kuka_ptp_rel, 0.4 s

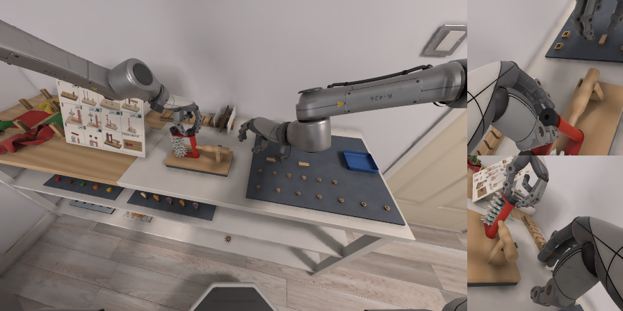R joints 95 64 -94 125 -151 32 -100, 577 -52 134, 31 28 -91, 66 62 42, 40, tips 14 23 134, 26 79 135, 7 79 136, -11 43 71. L joints 123 62 -142 106 -25 12 140, 618 156 161, 0 0 -100, -68 73 0, 23, tips 15 -30 134, 26 -68 136, 6 -69 135, -11 -43 70. Torso joints 628. Base. Head 0 46. Camera 137 0 528, 70 0 -72, 0 -100 0

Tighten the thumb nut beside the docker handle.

R: PTP_REL {A1 -0.39, A2 -0.12, A3 0.11, A4 -0.01, A5 -0.38, A6 0.11, A7 0.09}
R: GRIP(40.0)
L: PTP_REL {A1 -8.68, A2 3.20, A3 11.26, A4 -4.73, A5 -1.95, A6 10.74, A7 -11.87}
L: GRIP(7.3)
L: SET_thumb({thumb_x -0.9, thumb_y 0.2, thumb_z -1.1})
L: SET_index({index_x 0.0, index_y 1.1, index_z -0.3})
L: SET_ring({ring_x 0.0, ring_y -0.1, ring_z -2.7})
SET_torso({t1 2.3})
